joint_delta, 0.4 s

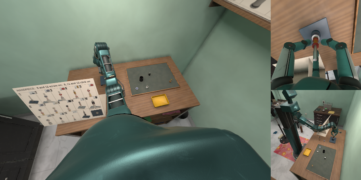R joints 1 51 73 20 -88 154, 669 24 943, 1 0 -100, -86 -51 -1, 34, tips 0 -25 152, 22 13 153, -22 13 153. Torso joints 614. Base. Camera 98 -25 1493, 48 -19 -86, -36 -93 0

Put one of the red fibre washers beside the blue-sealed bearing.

R501500499500501499489t500505500i495497500m505497500 B500500500
